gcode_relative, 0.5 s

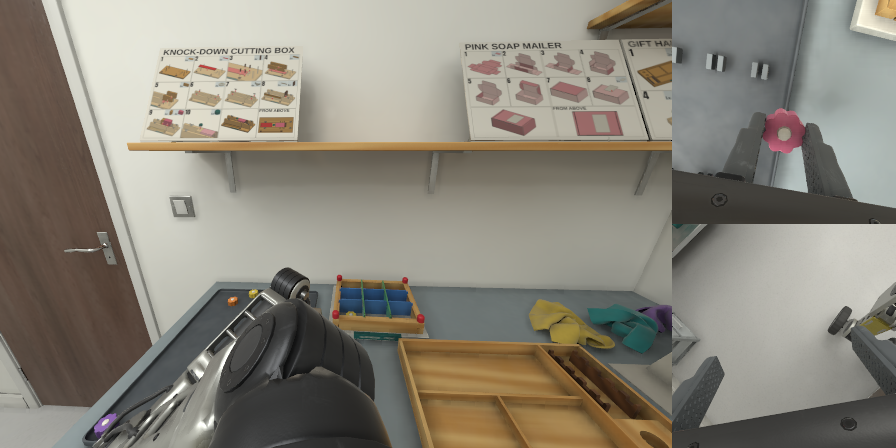R 272 -289 341, -32 -34 -88, -73 68 0, 110. L 46 535 79, 5 22 -97, 97 -26 -1, 32. Base. Head 80 18. Camera 56 92 538, 17 94 -31, 98 -17 0

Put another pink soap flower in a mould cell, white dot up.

T2 G91 G1 X96.6 Y30.3 Z22.6 A-0.1 B-0.2 C0.6 S28.6
